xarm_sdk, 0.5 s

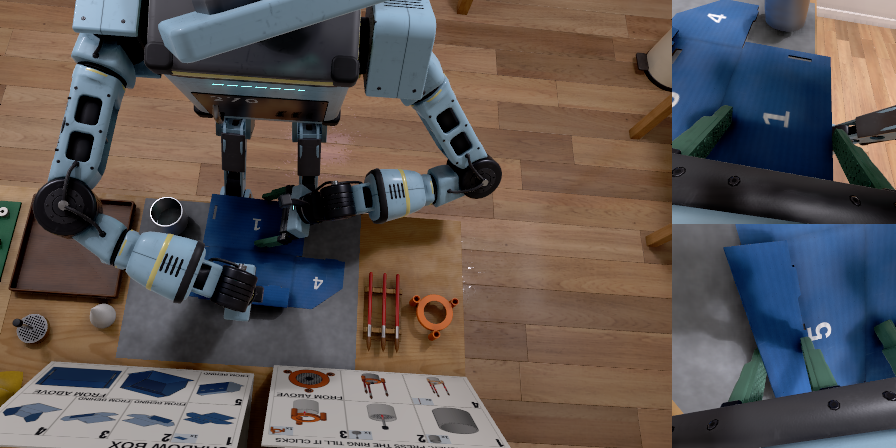R 442 -21 30, -17 1 -99, -98 6 17, 38. L 258 7 14, -1 -77 -64, -99 7 -8, 110. Base. Camera 706 88 1212, -35 7 -94, -3 100 8
right.set_servo_cartesian([442.4, -21.4, 30.2, 170.2, 0.0, -93.7])
right.set_gripper_position(290)
left.set_servo_cartesian([258.4, 7.1, 13.6, -173.1, -50.1, -99.5])
left.set_gripper_position(850)
base.move(0.0, 0.0, 0.0)

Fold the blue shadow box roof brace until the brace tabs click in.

right.set_servo_cartesian([439.1, -20.5, 27.1, 170.9, 0.0, -93.7])
right.set_gripper_position(284)
left.set_servo_cartesian([260.1, 7.3, 10.7, -174.0, -49.8, -98.5])
left.set_gripper_position(849)
base.move(-0.1, -0.1, 0.0)
